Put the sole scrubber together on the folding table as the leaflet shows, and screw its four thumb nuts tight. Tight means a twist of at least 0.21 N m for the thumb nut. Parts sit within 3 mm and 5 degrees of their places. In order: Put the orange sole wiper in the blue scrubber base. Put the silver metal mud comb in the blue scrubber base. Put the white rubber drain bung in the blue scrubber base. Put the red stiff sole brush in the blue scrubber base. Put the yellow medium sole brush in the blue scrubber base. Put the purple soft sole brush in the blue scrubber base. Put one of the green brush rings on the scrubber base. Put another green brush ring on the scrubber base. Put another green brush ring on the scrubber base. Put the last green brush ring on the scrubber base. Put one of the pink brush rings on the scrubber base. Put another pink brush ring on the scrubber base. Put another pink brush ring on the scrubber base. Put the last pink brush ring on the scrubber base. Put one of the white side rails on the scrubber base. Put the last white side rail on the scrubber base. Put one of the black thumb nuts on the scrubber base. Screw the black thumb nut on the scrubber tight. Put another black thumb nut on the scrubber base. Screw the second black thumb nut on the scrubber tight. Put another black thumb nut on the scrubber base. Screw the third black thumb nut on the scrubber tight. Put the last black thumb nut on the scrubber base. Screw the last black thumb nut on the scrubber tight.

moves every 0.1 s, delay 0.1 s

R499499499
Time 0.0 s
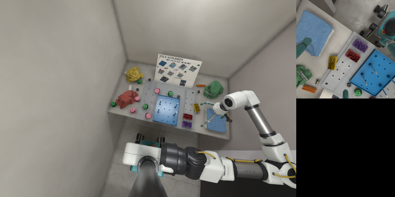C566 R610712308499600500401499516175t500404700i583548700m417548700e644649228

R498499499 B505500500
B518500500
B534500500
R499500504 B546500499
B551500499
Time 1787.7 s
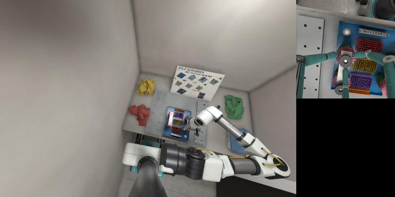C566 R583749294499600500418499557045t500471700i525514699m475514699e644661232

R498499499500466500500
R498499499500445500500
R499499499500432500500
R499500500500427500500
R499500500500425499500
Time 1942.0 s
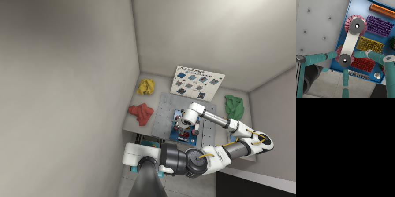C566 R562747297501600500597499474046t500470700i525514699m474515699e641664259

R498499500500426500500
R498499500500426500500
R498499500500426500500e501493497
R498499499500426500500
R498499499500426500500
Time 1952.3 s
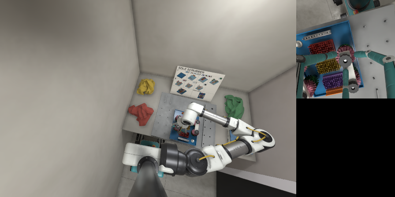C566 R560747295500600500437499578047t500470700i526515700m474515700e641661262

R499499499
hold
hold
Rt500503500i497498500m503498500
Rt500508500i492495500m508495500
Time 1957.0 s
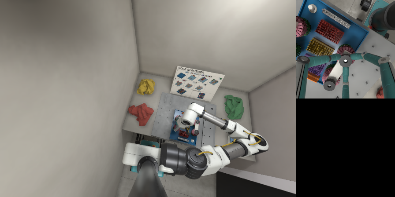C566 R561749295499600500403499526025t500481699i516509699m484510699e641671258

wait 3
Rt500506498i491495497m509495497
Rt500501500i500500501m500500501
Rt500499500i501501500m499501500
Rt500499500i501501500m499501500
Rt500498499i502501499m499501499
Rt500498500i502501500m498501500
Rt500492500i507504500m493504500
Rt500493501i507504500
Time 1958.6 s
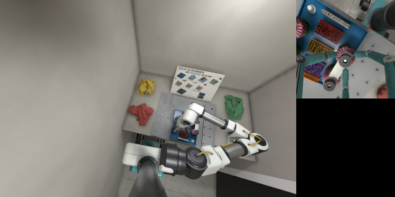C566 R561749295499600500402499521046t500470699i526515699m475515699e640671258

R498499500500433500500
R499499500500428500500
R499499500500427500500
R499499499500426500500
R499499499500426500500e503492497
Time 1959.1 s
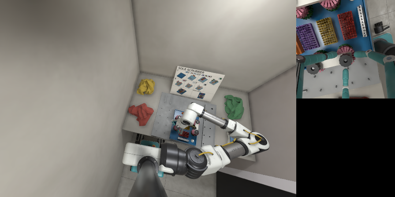C566 R562748295500600499419499442046t500470699i526515699m475515699e641669259

R499499499500426500500
R499498500500427500500
R498498500500427500500
R498499499500426500500
R498499499500426500500e502492496
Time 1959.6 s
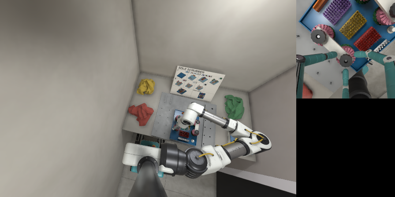C566 R563747296500600499507499400046t500470699i526515699m475515699e641667259

R499499499500426500500
R499498500500426500500
R499499499500426500500
R499499499500426500500
R499499499500427500500
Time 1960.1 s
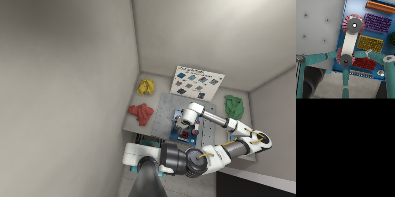C566 R562748297501600500593499464046t500470699i526515699m475515699e641666260

R499499500500427500500e502493496
R498499500500426500500
R498499500500426500500
R497499499500426500500
R498499499500426500500
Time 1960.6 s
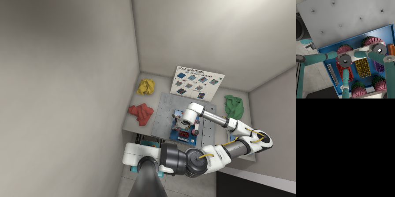C566 R561748297501600501585499553046t500470699i526515699m475515699e641664261

R498499499500426500500e502493497
R498498500500426500500
R498498500500427500500
R499498499500427500500
R499499498500427500500
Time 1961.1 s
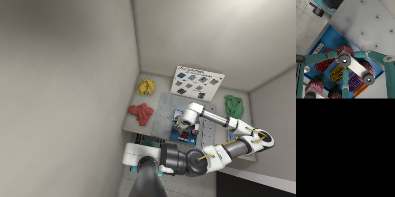C566 R560747296499600501488499599046t500470699i526515699m475515699e641662262

R499499499500438499500
R499499499500460499500
hold
hold
hold
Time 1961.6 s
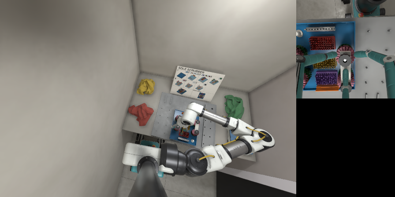C566 R560747295500600500430499572046t500470699i526515699m475515699e641661262

hold
Rt500502500i498499500m502499500
Rt500508500i493496500m507496500
Rt500511500i490495500m510494500
Rt500511500i490495500m510494500
Rt500501500i499500500m501499500
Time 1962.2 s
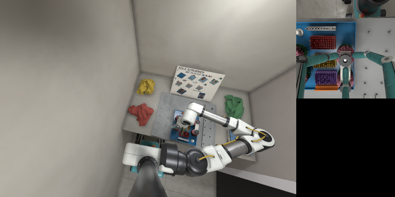C566 R560747295500600500430499572029t500479699i518511699m482510699e641661262

Rt500506498i494496498m507496497
Rt500513495i484490493m517490493
Rt500520492i476486489m524486489
Rt500519493i477486490m523486490
Rt500515495i482489493m518488493
R498498500500503500500t500512497i486491495m514490495
R498498500500522500500e502496494
R499498500500545500500
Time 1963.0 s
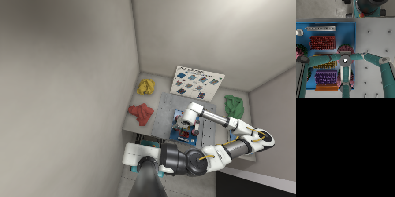C566 R560748295500600500434499575025t500480699i516509698m484510698e641662262

R499498499500563500500i486491495
R499499499500570500500
R499498499500573500500
R499498499500574500500e502501493
R498498499501574500500t500513496m514489494
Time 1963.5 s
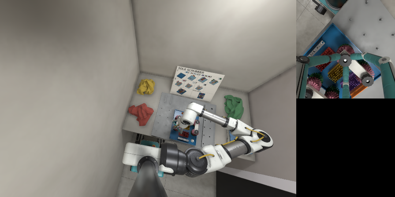C566 R560749296500600500511500599025t500480699i516509698m484510699e641664261

R498498499501574500500
R498498499500574500500
R498498499500574500500t500515495i484490494m516487493
R498498499500574500500t500517494i481488492m519485491e501500493
R498499499500574500500t500519493i478487491m521484490
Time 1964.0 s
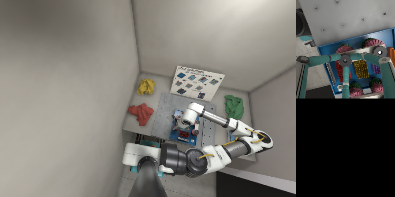C566 R561748297501600500595499532024t500481698i516510698m484510699e641664260

R498499499501574500500t500518494
R498499499501570500500i479486491
R498498499500551500500
hold
hold
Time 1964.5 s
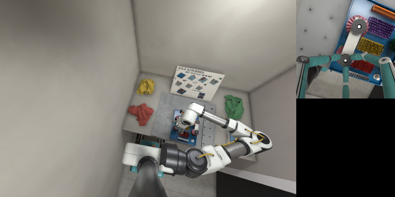C566 R562748297501600500589500454024t500481698i515510698m484510698e641666260

hold
hold
hold
R498498499500524499500
R498499499500543499500
R498499499500543500500
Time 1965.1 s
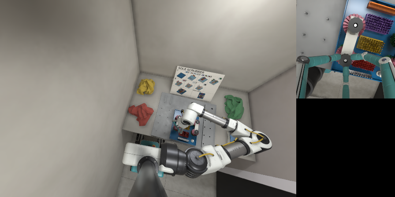C566 R562748297501600499580499440024t500481698i515510698m485510698e641667260

Rt500516495i482487492m518484491
R498498500501511500500t500518494i479485491m520482490
R498498500t500512497i487490495m513487495
hold
Rt500514496i484488494m515485493
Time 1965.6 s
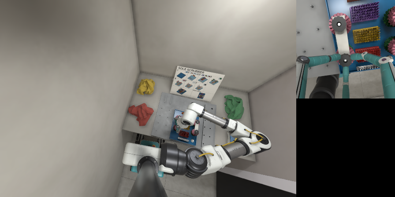C566 R562748297501600500558499418025t500481698i516510699m484510699e641667260

Rt500516495i481487492m518484491
R498499500500512500500t500518494i479486491m521482490e502495496
R498499500500534500500
R498499500500543500500
R498498500500534500500
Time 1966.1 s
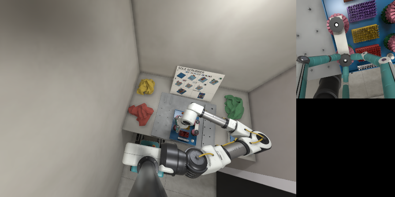C566 R562748296501600500548499412024t500481698i516510698m485509698e641666260

hold
hold
hold
hold
R498499500500523500500
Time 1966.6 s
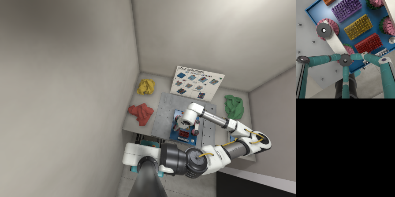C566 R562748296501600499520499402024t500481698i516510698m485509698e641667260

R498499501500543500500
R498499501500542500500
hold
R498499500501511500500
hold
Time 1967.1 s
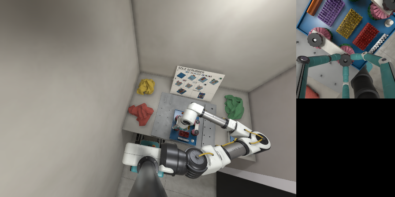C566 R562748296500600499482499402024t500481698i516510698m485509698e641668260

hold
Ri479485491m519482490
hold
R498498501500512499500
R498498501500534499500
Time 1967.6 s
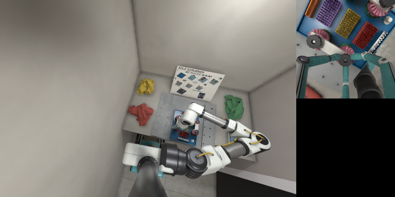C566 R562748296500600499478499403024t500481698i516509698m485509698e641668259

R498498501500543500500e501498496
R498498501500534500500
hold
hold
hold
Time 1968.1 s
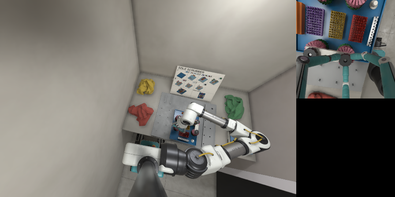C566 R562748295500600499441499419024t500481698i516509699m485509698e640668260

hold
R499498501501523500500m518481491
R499498501501543500500
R499498500500542500500
R499498500500527500500
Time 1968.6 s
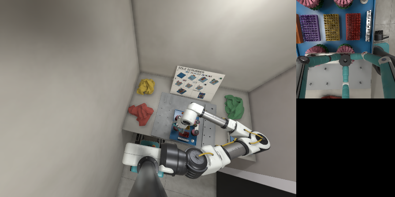C566 R562748295500600499418499443024t500480698i516509698m485509698e640669260

hold
hold
hold
hold
R499498501500523499500
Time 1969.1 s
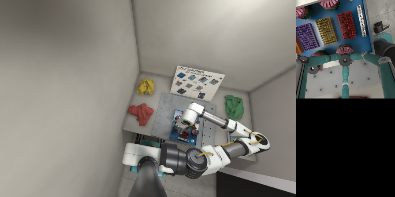C566 R562748295499600499413499451024t500480698i516509699m485509698e641669259

R498498501500542499500
R498498501500542500500
R499498500501527500500
R499498500
hold
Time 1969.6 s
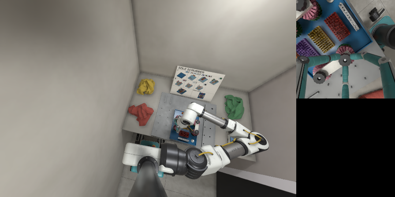C566 R561748295499600500401499490024t500480699i516509698m485508698e640670259

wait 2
Rt500510497i489493496m509491496
Rt500499500i500500501m500500501
Ri501500500m499500500
Rt500499500i501501500m499501500
Rt500499500i501501499m498500499
Rt500498500i501501500m497501500
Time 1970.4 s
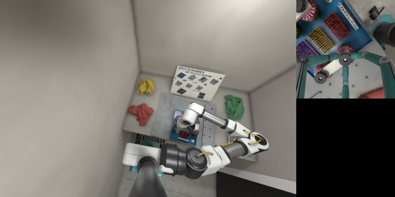C566 R561747295499600500400499491029t500478699i519510699m483510699e641670259

Rt500493500i507504500m492504500
hold
Rm494504501
Rt500499501
R499499499500488500500e502493495
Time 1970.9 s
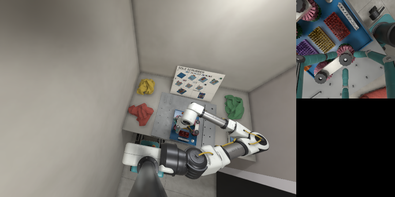C566 R561747295499600500400499491045t500471699i525514699m475514699e641670259

R499499498500465500500i500501500
R499499498500444500500
R499498498500432500500
R499499498500428499500
R499499498500426499500e502492496
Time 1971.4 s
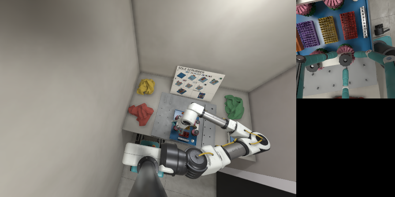C566 R562747295500600499429499429046t500471700i525515699m474515700e641668259

R499499498500425499500
R500499499500425500500
R500499499500425500500
R500499499500426500500
R500499499500426500500
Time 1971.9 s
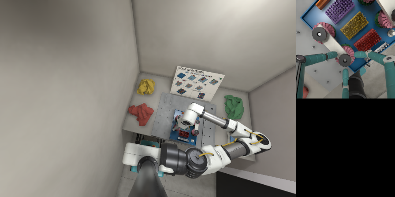C566 R563748296501600500515499401046t500471700i525515699m474515700e641667259

R499499500500425500500e502493496
R499499500500425500500
R499499500500425500500
R500499500500425500500
R500499500500426500500
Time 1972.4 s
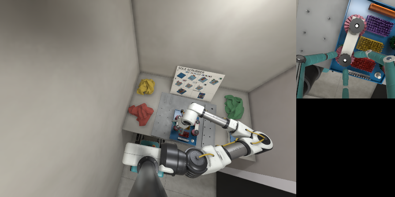C566 R562748297501600500596499473046t500471700i525515699m474515700e641665259

R499498500500426500500e502493497
R499498501500426500500
R498499500500425500500
R498499500500425500500
R498499499500425500500
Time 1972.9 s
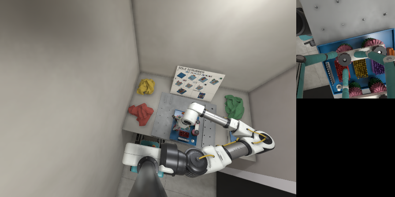C566 R561747297500600501579499561046t500471700i525515699m474515700e642663259

R498499500500425500500e501494498
R498499500500425499500
R498499499500425499500
R498499499500425500500
R498499498500426500500
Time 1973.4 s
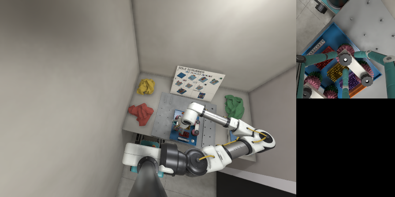C566 R560747296500600501487499599046t500471700i525515699m474515700e641661261

R498499498500438500500e501494495
R498499499500460500500
hold
hold
R499499499
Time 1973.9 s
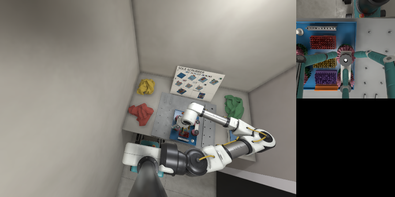C566 R561748295499600500429499570046t500471700i525515699m474514700e641661261

hold
Rt500503500i498499500m503499500
Rt500509500i493496500m507496500
Rt500513500i490494500m511494500
Rt500512500i490494500m510494500
Rt500506500i496498500m504497500
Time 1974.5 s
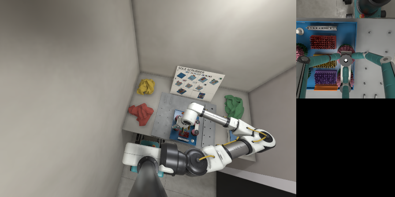C566 R561748295499600500429499570027t500481700i518511700m482510700e641661261

Rt500505498i495497498m506497498
Rt500513495i485491494m516491494
Rt500520492i476485490m525486489
Rt500522492i474484489m526485488
Rt500521492
R498498499500504500500
R498498499500523500500m526487489
R498498499500545500500
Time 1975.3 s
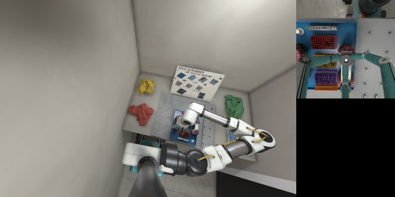C566 R561748295499600500430499572024t500483699i517511699m484509699e641661261

R498499499500563499500
R498498500500568499500
R498498500500551500500
R498498500500529500500
R498498500501512500500
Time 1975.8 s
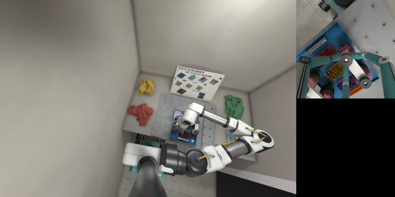C566 R560748296500600500494500600024t500483699i518510699m485510699e641663261

hold
hold
hold
Rt500520493i473486489m524486490
R498498501500512500500
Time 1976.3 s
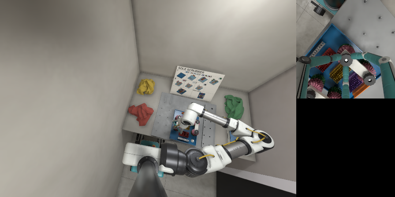C566 R560748296500600501505499600024t500483699i518510699m485509699e641663261

R498498501500534500500e502497495
R499499501500543500500
R499498501500533500500
hold
R499498501
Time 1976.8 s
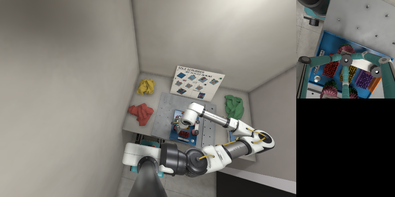C566 R560748296500600500543500590024t500483699i517510699m484509699e641663261

R499498501500502499500
hold
hold
hold
R499498501501523500500
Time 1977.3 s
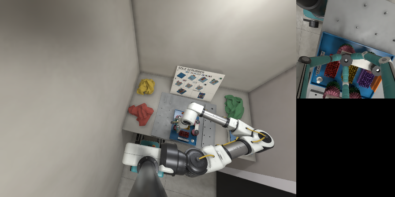C566 R560748296500600500545500589024t500483699i517510699m484509699e641663261

R499498500501542500500
R499498500501542500500
hold
hold
R500498501
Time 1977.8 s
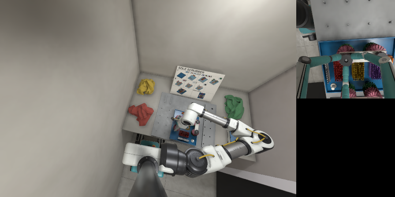C566 R560748296500600501576499564024t500483699i517510699m484509699e641664260

hold
hold
R500498501500524500500
R500498501500543500500
R500498501500542499500
